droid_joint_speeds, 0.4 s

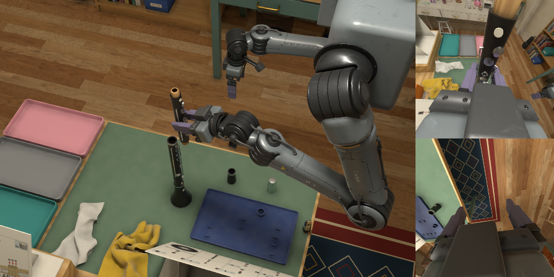R joints -7 0 1 97 -23 -90 23, 385 -219 209, 0 0 -100, 0 -100 0, 94. L joints -30 9 -6 139 -7 -44 8, 428 178 475, 88 -20 -43, -22 -98 0, 36. Torso joints 744. Base. Camera 53 967 1592, 21 -55 -81, -95 -31 -4

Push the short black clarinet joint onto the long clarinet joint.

[0.00, 0.00, 0.00, 0.00, 0.00, 0.00, 0.00, 0.00, 0.19, -0.01, -0.01, -0.26, -0.02, 0.22, 0.02, 1.00, 0.000, 0.000, 0.000, 0.000]
